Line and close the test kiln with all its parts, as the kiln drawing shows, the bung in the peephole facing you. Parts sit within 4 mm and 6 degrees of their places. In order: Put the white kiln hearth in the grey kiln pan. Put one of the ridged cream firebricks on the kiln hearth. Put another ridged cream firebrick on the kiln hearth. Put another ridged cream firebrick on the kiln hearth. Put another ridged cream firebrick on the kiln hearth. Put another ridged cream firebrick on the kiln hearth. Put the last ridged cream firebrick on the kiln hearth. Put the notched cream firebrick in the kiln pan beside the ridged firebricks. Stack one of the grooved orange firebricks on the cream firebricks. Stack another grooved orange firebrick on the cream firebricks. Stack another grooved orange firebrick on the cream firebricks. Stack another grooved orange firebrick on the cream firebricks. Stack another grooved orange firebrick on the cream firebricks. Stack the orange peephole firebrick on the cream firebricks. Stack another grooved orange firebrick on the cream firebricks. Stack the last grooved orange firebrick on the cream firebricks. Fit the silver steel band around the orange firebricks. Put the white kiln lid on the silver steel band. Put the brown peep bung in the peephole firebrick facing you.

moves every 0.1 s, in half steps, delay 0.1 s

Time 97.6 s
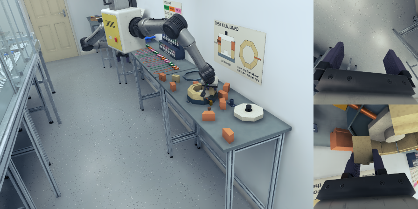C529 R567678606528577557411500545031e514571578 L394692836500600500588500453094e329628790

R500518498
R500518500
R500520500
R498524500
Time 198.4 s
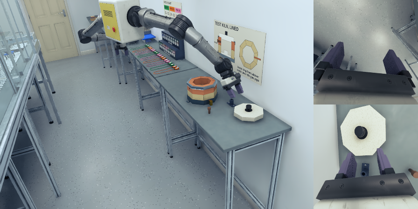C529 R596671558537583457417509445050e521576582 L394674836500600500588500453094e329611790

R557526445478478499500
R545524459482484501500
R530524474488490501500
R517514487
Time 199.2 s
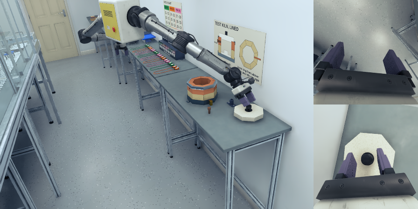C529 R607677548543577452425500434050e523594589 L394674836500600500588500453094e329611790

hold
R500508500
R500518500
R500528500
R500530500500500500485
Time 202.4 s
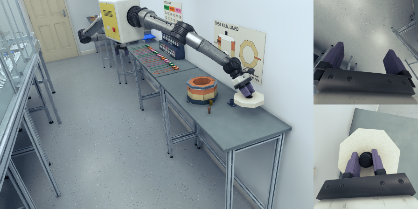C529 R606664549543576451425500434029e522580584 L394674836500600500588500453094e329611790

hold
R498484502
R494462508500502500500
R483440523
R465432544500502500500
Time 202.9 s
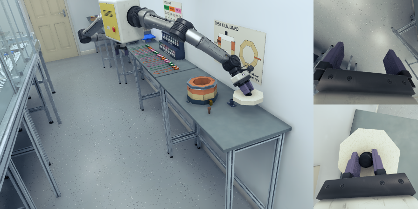C529 R605659550542576451424500435029e521576583 L394674836500600500588500453094e329611790

R446440565500504500500
R435460576500506500500
R431478584500506500500e484440497
R433490586
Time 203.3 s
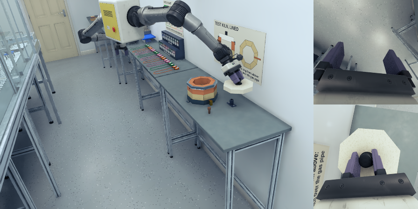C529 R593648564541576450423500437029e519555581 L394674836500600500588500453094e329611790

R433494586502504500500
R431496586502506500500
R429496586500506500500
R428498588500506500500
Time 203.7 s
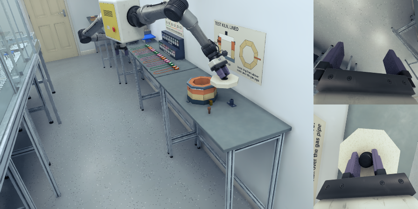C529 R578647583539577449420501440029e517548581 L394674836500600500588500453094e329611790

R429498586500506500500
R431498586500504500500
R433500580500504500500
R439502574500504500500
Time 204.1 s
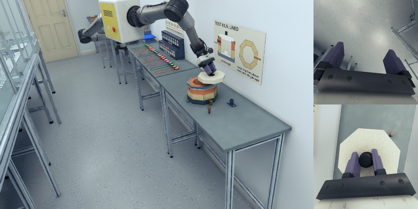C529 R563647601538576447418501442029e517548581 L394674836500600500588500453094e329611790

R450504563500504500500
R463508548
R478510529500502500500
R491504513
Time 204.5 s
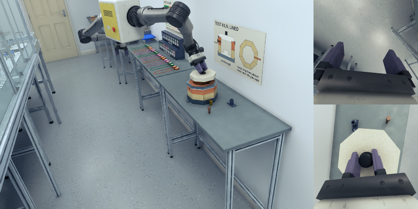C529 R553649613536576446417501445029e519557581 L394674836500600500588500453094e329611790

hold
hold
R500498500
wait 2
R498500502
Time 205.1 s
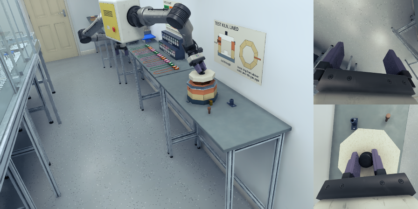C529 R553649613536576446417501445029e519558581 L394674836500600500588500453094e329611790

hold
hold
hold
R500512498
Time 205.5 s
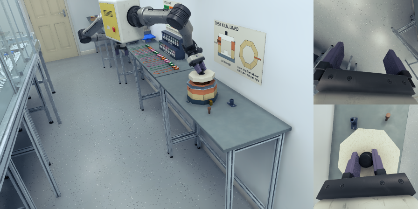C529 R553649614536576447417501445029e519558581 L394674836500600500588500453094e329611790

R498528496
R498530498
R498518500
R500510500
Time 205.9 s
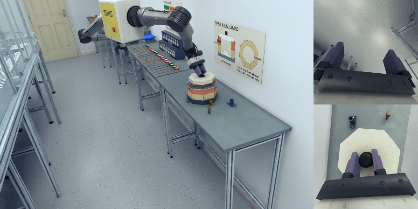C529 R552654613536576447417501445029e520562581 L394674836500600500588500453094e329611790

R500508500
R500506500
R500504500
hold
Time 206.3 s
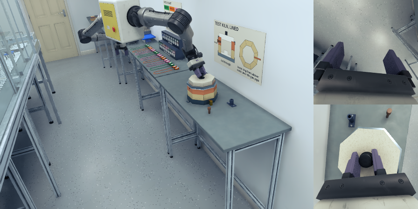C529 R552657613536576446417500445029e520564581 L394674836500600500588500453094e329611790

hold
hold
R500504500500500500519
hold
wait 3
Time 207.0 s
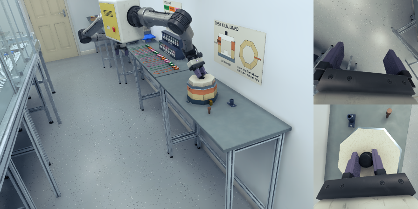C529 R552657613536576446417500445029e520565581 L394675836500600500588500453094e329611790

hold
hold
hold
R500486500
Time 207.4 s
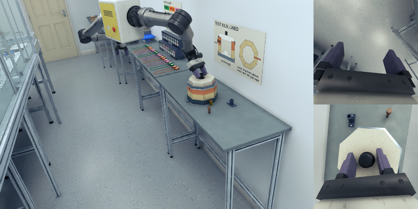C529 R552657613536576446417500445048e520565581 L394674836500600500588500453094e329611790

R500462498
R500448498
R500452498
R500468500
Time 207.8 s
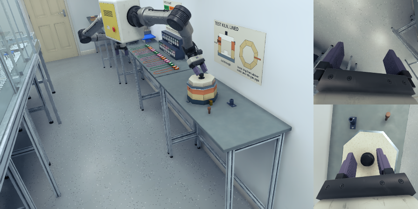C529 R552650613536576446417500445048e519558581 L394674836500600500588500453094e329611790

R500486500
R500496500
hold
hold
B500500496
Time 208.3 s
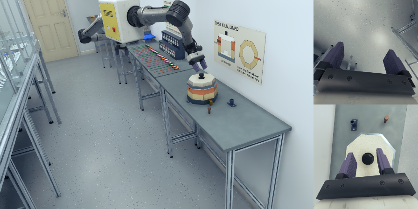C529 R552646613536576446417500445048e518554581 L394674836500600500588500453094e329611790

B500500483
B500500466
B500500450
B500500439
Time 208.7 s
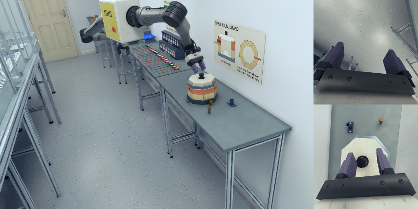C529 R547646607533576445414500449048e512554577 L401674838500600500586500449094e333611795

B500500435
B500500437
B500500445
B500500458
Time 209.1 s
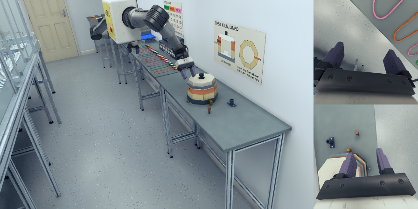C529 R525646584521576439405500468048e482554561 L429674840500600500574500432094e356611814

B500500474
hold
hold
hold
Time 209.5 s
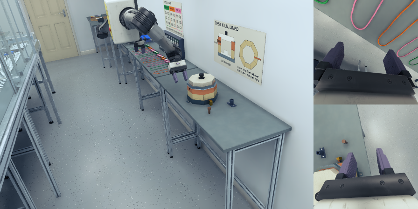C529 R517646578517576438403500474048e475554558 L438674840500600500569500428094e362611817

hold
hold
R517512491502506500490
R535528482504512500500
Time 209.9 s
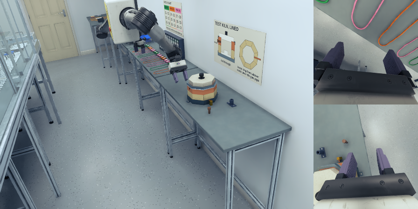C529 R518646578517576438403500474048e476555558 L438674840500600500569500428094e361611817

R554542471506520500500
R566552464508524500500
R573558460506526500500
R573560460506526498500
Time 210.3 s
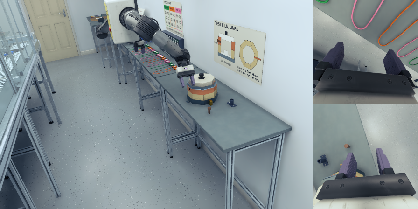C529 R528655572508579439401500487048e478565558 L438674840500600500569500428094e361611817

R568560462504528498500
R568556466504526500500
R562554472502524500500
R556550475502520500500
